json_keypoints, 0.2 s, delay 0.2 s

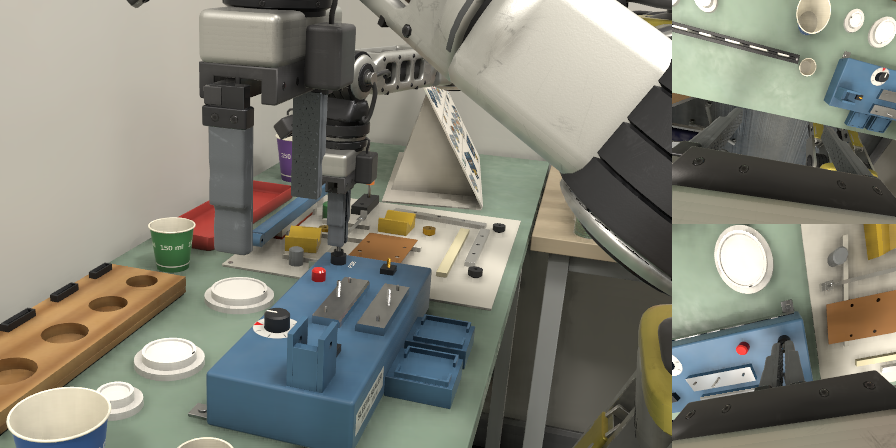R 408 -90 919, 0 0 -100, 0 -100 0, 5. L 302 394 1112, 0 0 -100, 0 -100 0, 110. Base. Camera 122 837 1261, 28 -90 -32, -95 -31 4
{"right": {"points": [408.4, -90.0, 1038.6, 407.8, -77.1, 918.6, 407.9, -102.4, 918.6]}, "left": {"points": [302.3, 393.7, 1232.2, 302.4, 328.6, 1112.3, 302.2, 458.6, 1112.1]}, "base": [0.0, 0.0, 0.000]}

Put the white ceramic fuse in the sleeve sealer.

{"right": {"points": [408.3, -90.0, 1038.3, 407.8, -76.7, 918.4, 407.9, -102.7, 918.3]}, "left": {"points": [302.6, 393.4, 1232.3, 302.7, 328.3, 1112.3, 302.5, 458.3, 1112.2]}}
